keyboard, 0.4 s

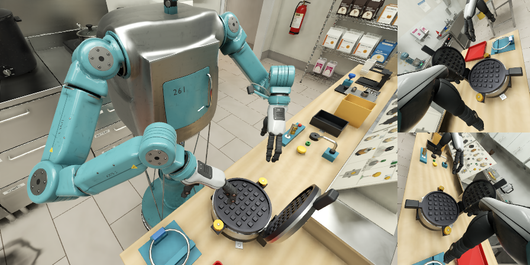R 39 472 277, 0 100 0, 100 0 -4, 96, tips 15 -12 123, 21 106 124, 4 106 125. L 245 472 468, 0 100 0, 3 0 100, 96, tips 15 12 123, 21 -106 124, 4 -106 125. Base. Camera 1495, 3 67 74, 100 -4 0

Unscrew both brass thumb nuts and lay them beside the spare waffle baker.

R> d7 f18 s3 e14 l1 x17 thumb 0 14 1 index 0 -15 1 middle 0 -13 0 L> d2 f19 s8 e22 j1 x18 thumb 0 -14 1 index 0 15 1 middle 0 13 0
